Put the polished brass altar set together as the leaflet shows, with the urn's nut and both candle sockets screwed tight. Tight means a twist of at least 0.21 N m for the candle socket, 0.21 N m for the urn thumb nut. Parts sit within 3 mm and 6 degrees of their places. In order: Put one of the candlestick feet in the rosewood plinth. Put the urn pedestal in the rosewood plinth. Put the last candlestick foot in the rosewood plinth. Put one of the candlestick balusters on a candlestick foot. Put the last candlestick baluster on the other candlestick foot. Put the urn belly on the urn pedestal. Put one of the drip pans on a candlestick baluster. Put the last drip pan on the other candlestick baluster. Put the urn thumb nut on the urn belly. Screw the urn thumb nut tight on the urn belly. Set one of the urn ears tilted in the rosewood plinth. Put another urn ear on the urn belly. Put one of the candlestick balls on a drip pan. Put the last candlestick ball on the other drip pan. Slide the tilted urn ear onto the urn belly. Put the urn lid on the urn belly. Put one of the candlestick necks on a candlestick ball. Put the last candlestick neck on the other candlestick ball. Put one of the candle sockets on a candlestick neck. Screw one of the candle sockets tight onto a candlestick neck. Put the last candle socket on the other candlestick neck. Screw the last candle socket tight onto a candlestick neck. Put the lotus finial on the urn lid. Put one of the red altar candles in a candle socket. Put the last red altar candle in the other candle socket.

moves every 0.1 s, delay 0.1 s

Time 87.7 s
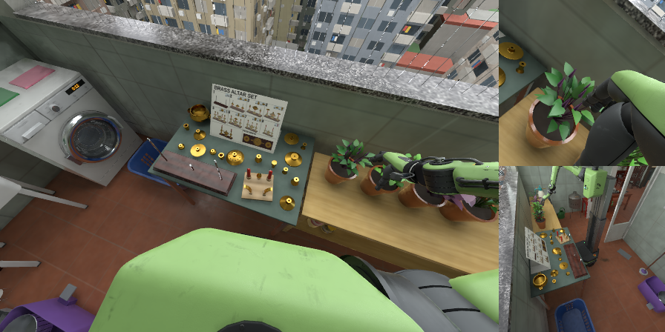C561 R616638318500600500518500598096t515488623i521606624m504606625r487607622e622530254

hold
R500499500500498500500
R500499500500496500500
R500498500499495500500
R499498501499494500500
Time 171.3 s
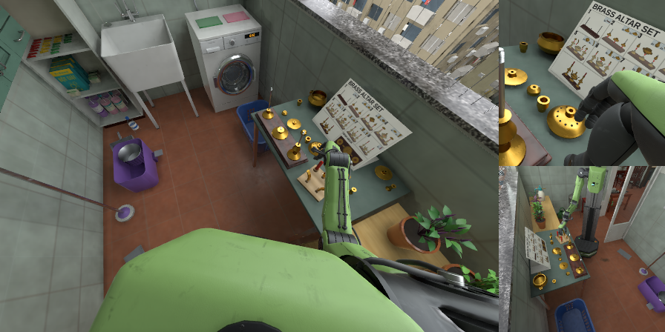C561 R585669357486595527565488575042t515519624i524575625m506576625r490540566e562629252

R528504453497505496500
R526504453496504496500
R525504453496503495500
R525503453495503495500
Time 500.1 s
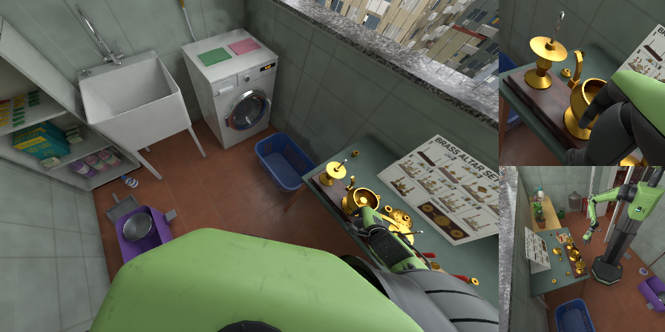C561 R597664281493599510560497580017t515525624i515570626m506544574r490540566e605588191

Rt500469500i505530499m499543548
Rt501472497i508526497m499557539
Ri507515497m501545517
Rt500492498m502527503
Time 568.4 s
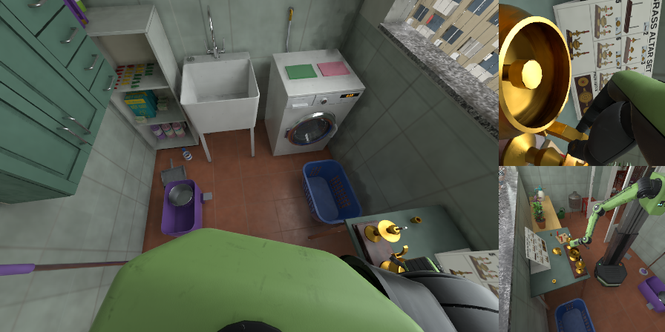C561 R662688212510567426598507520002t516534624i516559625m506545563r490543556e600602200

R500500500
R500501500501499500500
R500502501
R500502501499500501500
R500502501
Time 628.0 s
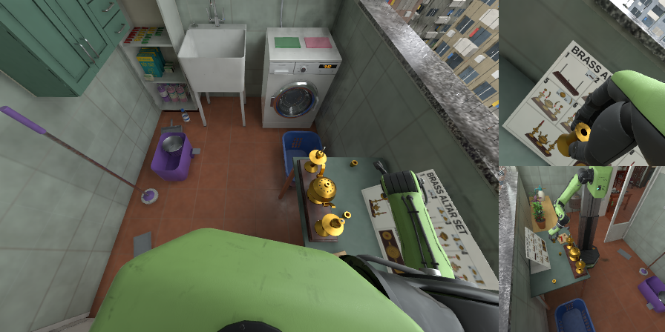C561 R634653302511599500598489514009t515533624i523559625m506555625r490543556e599611223

B491499522
R500500500 B496499511
B499499509
R500501500 B501499518
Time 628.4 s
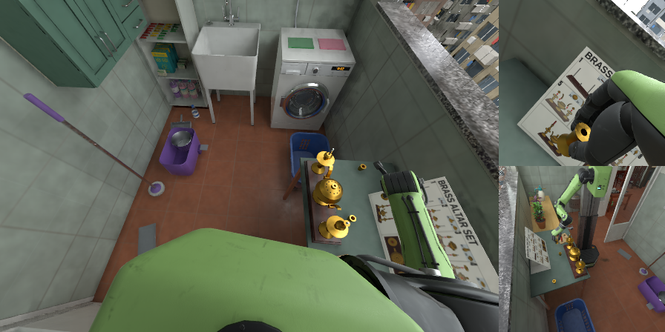C561 R634653302511599500598489514009t515533624i523559625m506555625r490543556e599611224

B501499535
R499500501 B500499550
R498499502 B500499561
B500499568
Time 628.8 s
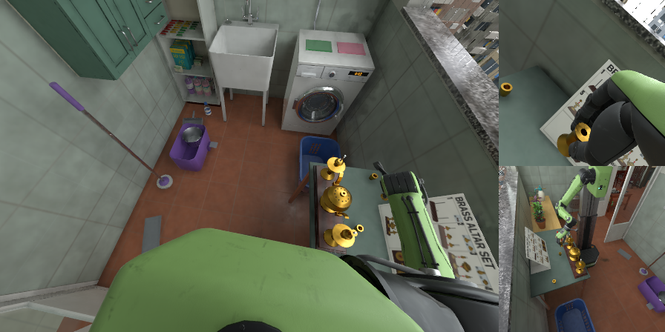C561 R634653302511599500598489514009t515533624i523559625m506555625r490543556e598611221

B500499573
R500499501 B500499574
B500499570
B501499564
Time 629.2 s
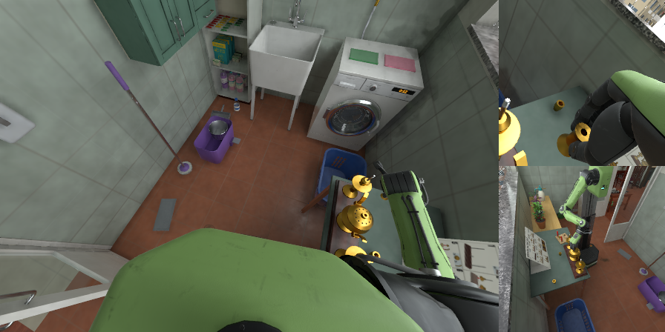C561 R634653302511599500598489514009t515533624i523559625m506555625r490543556e598611221

B501499553
R500500499 B501499539
B500499524
R500500498
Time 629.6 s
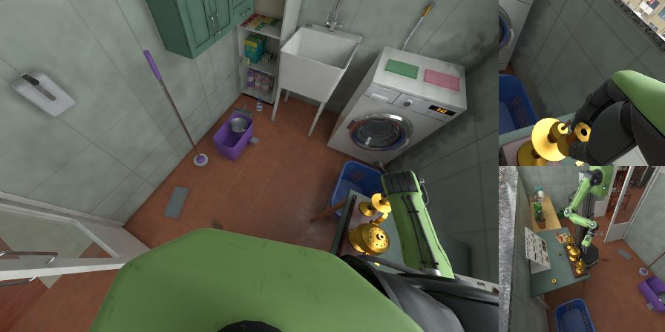C561 R634653302511599500598489514009t515533624i523559625m506555625r490543556e599611222

R500500498
hold
R500500500
hold
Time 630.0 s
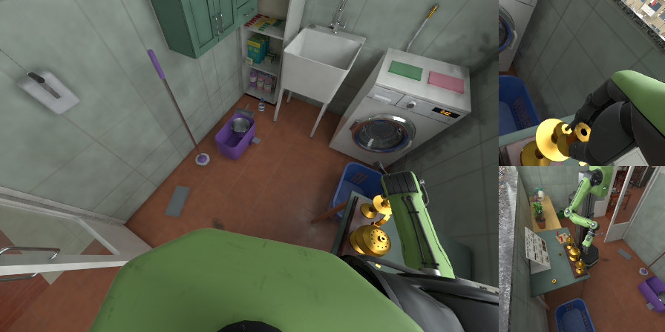C561 R634653302511599500598489514009t515533624i523559625m506555625r490543556e599611224

hold
hold
R505499499500503500500t502515495 B500500500
R510498500500507500500
R516498500500510500500
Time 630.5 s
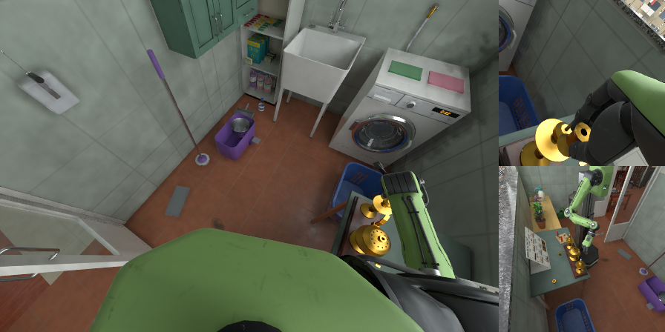C561 R635653301511599500599489512009t515533624i523559625m506555625r490543556e599611224

R520499500500511500500
R524499499500512500500
R526499498500512500500
R525501498500510499500
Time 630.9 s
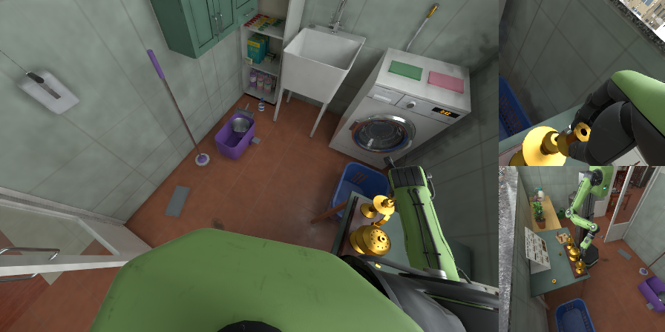C561 R643653301511599498599489497009t515533624i523559625m506555625r490543556e600610229

R521503498500507500500
R512502499
R504500499
hold
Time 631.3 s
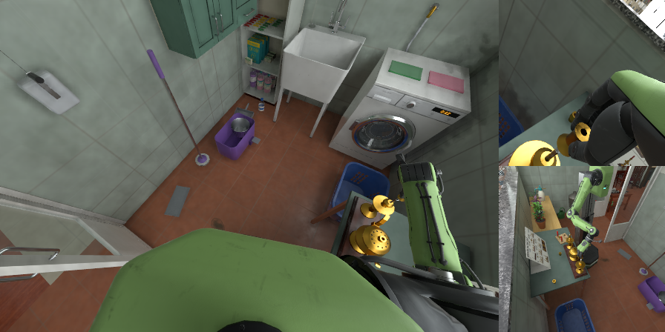C561 R651654301511599497598489486009t515533624i523559625m506555625r490543556e601609234

R500499499
R500500500
R501503500
R501505500499500501500
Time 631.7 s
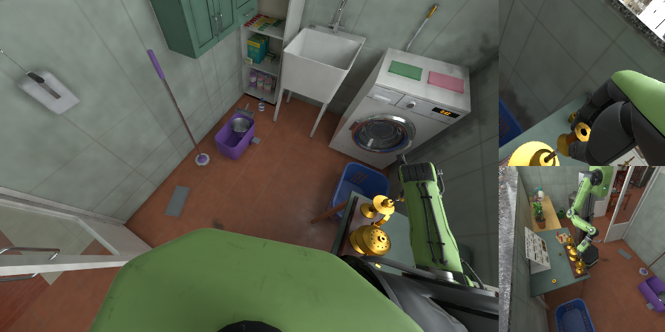C561 R652654301511599497598489486009t515533624i523559625m506555625r490543556e601609234

R500505500499499501500
R499504501500498500500
R499505500500498500500
R499505500500497500500
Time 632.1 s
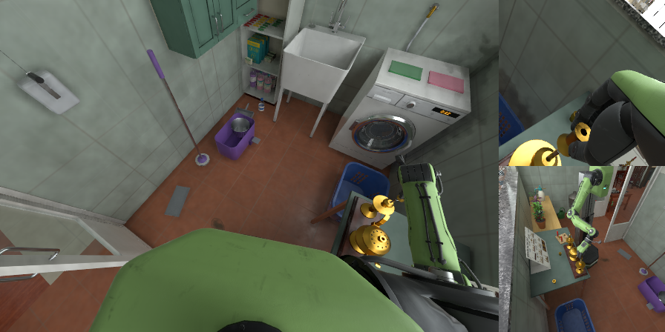C561 R652656301510599496599490487009t515533624i523559625m506555625r490543556e601610234

R500506500500497500500
R500505500500497500500
R500503500
hold
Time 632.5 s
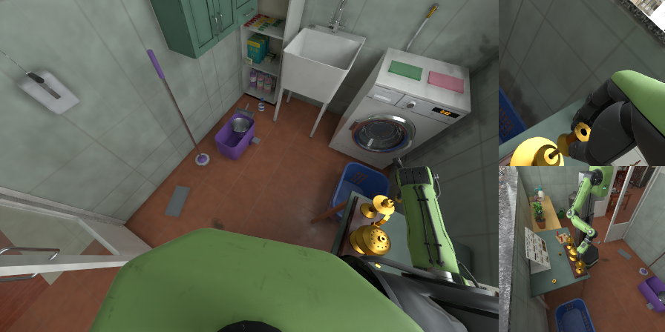C561 R652658301510599497599490491009t515533624i523559625m506555625r490543556e600610233

hold
R499504500500498500500
R499508500500495500500
R500512500500493500500
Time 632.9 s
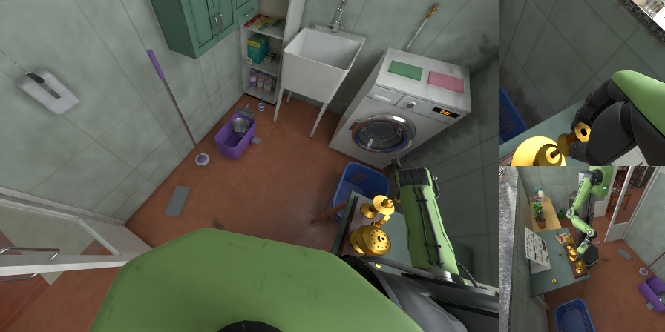C561 R652660301510599497599490494009t515533624i523559625m506555625r490543556e600610232

R500514500500492500500
R500515500500491500500
R500515500500492500500
R500511500501493500500
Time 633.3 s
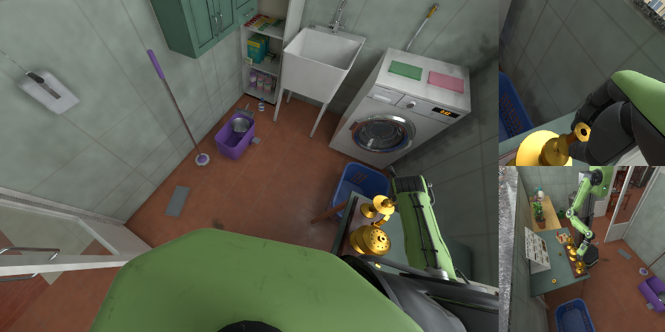C561 R652666301510599498599490506009t515533624i523559625m506555625r490543556e599611230

R499508500501495500500t501512497i499492498m500497499
Rt500504499i500497499m500499500
R500502500500499500500t500499500i500501500m500501500
Rt500498500i499502500m500502500
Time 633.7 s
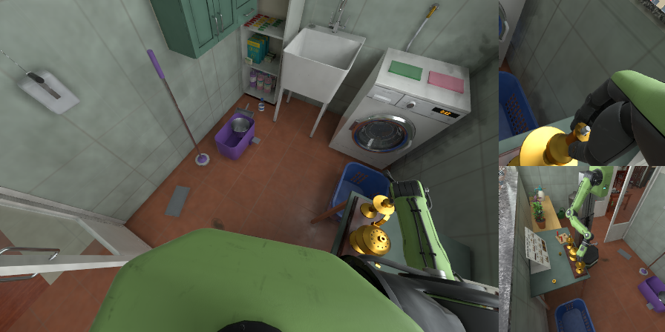C561 R652669301511599499599490511010t515533624i524560626m506556626r490543556e599612228

Rt500497500i499503500m500503500
Rt500496500i500504500m500504500
Rt500489500i500512500m500515500r500498504
Rt500492500i501509500r500499505
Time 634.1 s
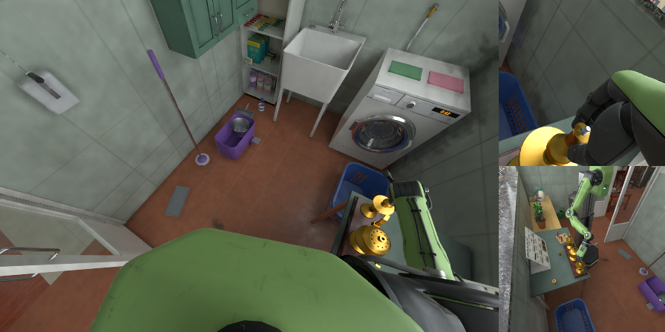C561 R652669301511599499599490512018t515529624i523564625m506559626r490543556e599612228

Rr500499505
Rr500499506
Rr500499505
R499495500500503500500
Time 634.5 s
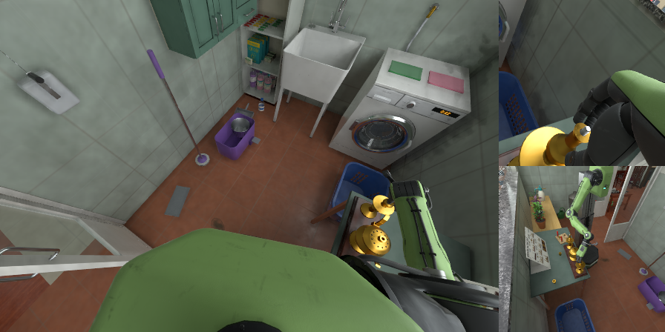C561 R652669301511599499599490512035t515522624i524572625m506572626r490541563e599612228

R499488500500507500500i500501500
R499482499500510500500t500495500i500505500m500505500r500500501
R499478497500511499500
R498485485501505496500
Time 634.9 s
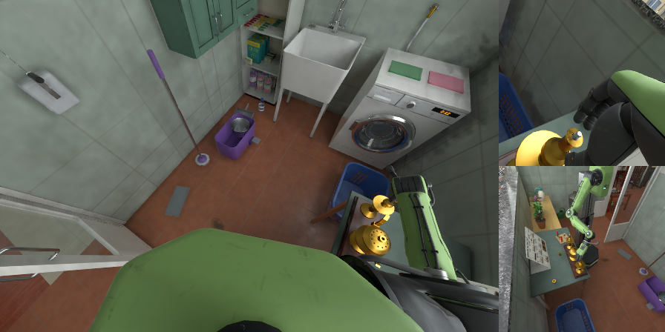C561 R652663300511599498599489501040t514520624i524574626m506574626r490540566e599611229

R496496470503495493500
R494507459503487493500
R494512457502483495500
R495516459500481499500
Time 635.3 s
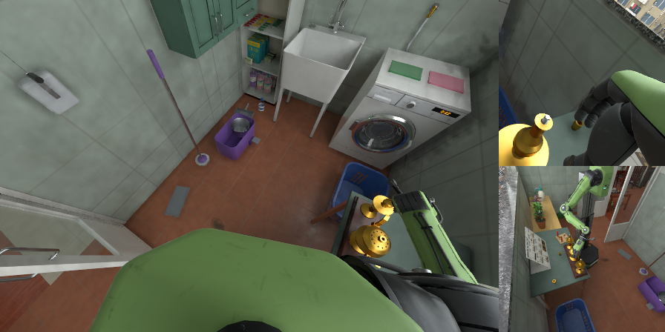C561 R651662288519598503598480509045t514517624i524577626m506577626r490540566e604604215

R496518461498481502500
R497519462496482504500
R498519462495483507500
R499519462495484509500
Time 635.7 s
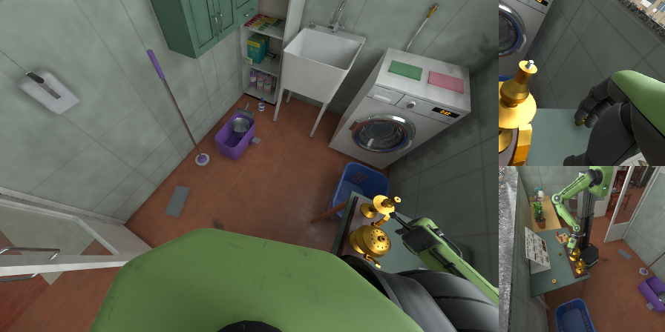C561 R649669272515599504592484536045t514517624i524577626m506577626r490540566e612585200

R499519463494485510500
R499520463494485510500
R500520462495485511500
R501522459497484511500
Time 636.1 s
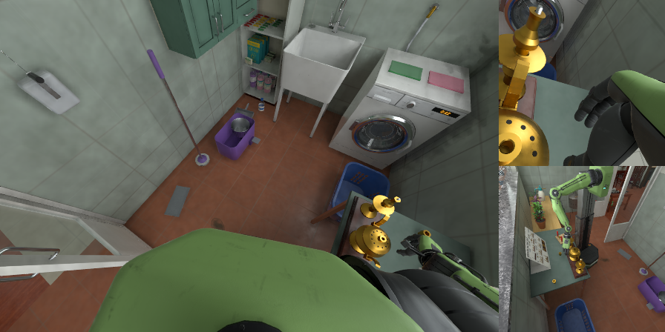C561 R649678256501600498582500557045t514517624i524577626m506577626r490540566e617572199

R500524455500484510500
R499528453503485507500
R496530453507486504500
R494531458509491501500
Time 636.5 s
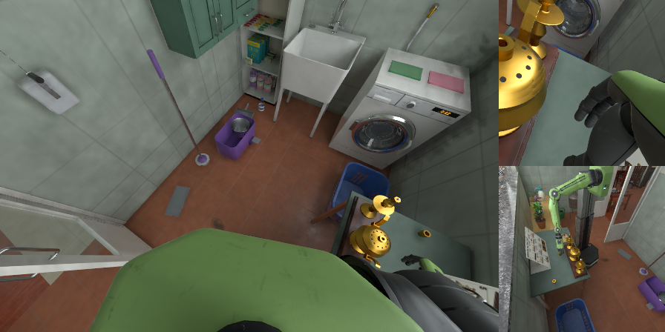C561 R648689237489599498567508574045t514517624i524577626m506577626r490540566e612576192

R493531465509498500500
R493528478506503499500
R495522490503507499500
R498513498501506500500
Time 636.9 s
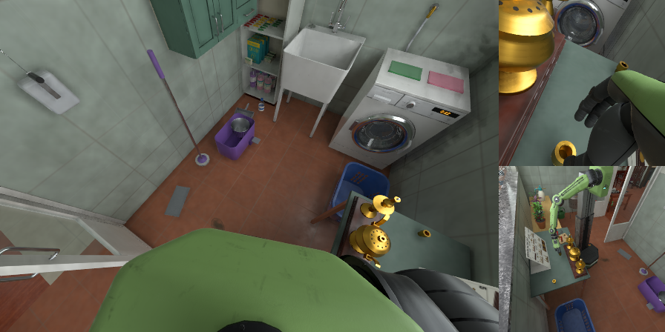C561 R646701225489599509565500576045t514517624i524577626m506577626r490540566e600592187

hold
hold
hold
R500505500500503500500
R501510500500507500500
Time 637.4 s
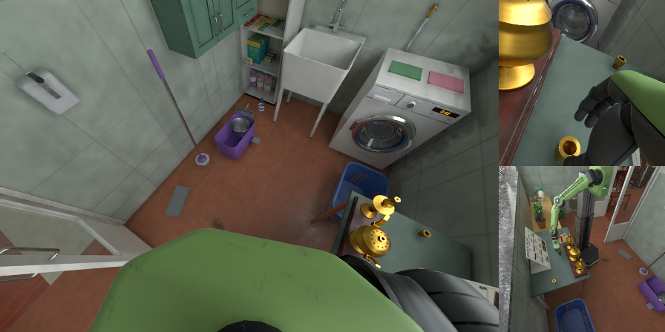C561 R645703225490599510569500573045t514517624i524577626m506577626r490540566e597596188

R501513499500509500500
R500513500500509500500
R499515500499508500500
R499516500499508500500
